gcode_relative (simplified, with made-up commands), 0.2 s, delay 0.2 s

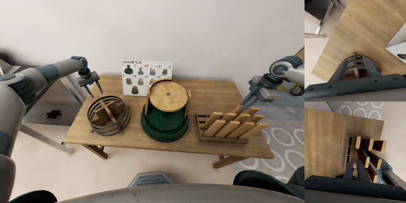R 467 -553 262, 0 0 -100, -99 15 0, 14. L 742 364 144, -4 -3 -100, 55 -84 0, 60. Base. Head -5 52. Camera 131 -8 786, 62 -5 -79, -8 -100 0

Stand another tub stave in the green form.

T1 G91 G1 X10.7 Y31.1 Z16.3 A0.1 B0.0 C1.2 S0.3
T2 G91 G1 X-0.3 Y-0.1 Z0.3
